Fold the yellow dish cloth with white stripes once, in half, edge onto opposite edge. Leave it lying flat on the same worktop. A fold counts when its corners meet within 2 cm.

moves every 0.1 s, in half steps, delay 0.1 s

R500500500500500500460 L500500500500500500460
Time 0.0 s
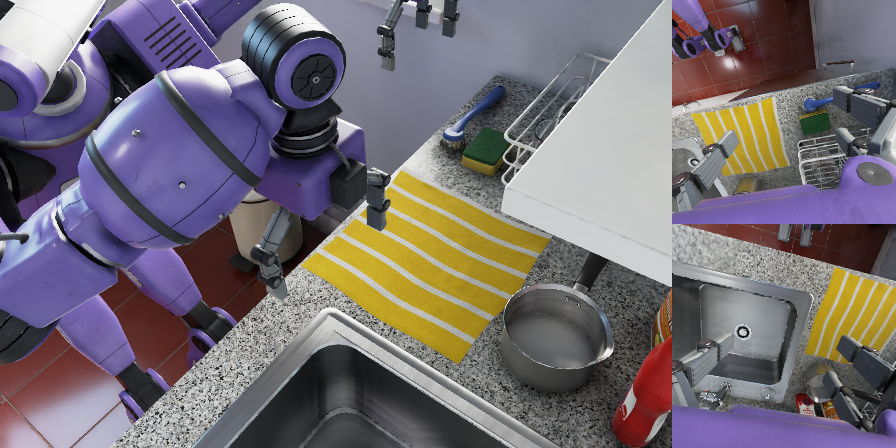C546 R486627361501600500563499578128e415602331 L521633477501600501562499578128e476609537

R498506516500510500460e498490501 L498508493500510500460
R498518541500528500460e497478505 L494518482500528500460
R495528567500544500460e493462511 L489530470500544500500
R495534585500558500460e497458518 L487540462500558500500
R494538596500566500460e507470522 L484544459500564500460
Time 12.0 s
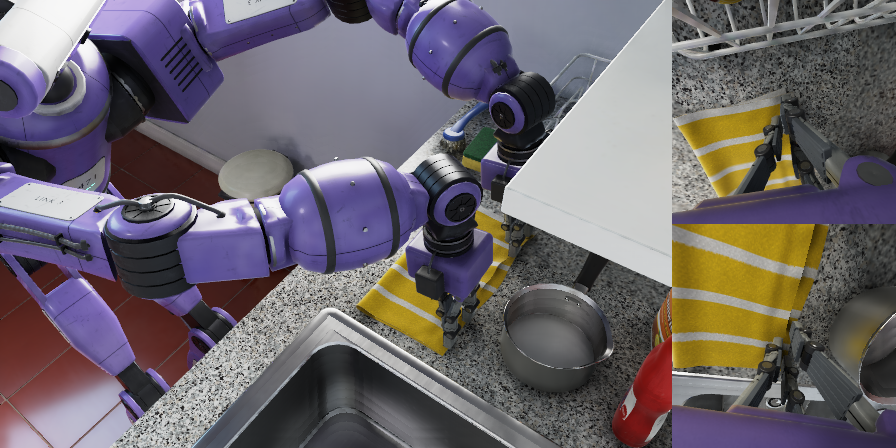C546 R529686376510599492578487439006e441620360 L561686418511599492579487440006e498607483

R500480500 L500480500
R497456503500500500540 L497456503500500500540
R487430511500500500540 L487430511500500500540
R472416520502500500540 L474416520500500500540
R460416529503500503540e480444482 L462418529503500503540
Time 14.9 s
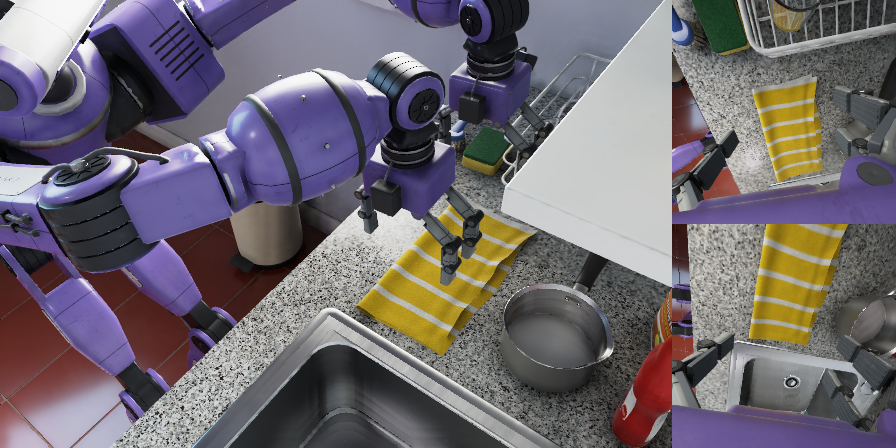C546 R514657386506600495579492439127e434601354 L547656429507600496580492440128e492597499

done
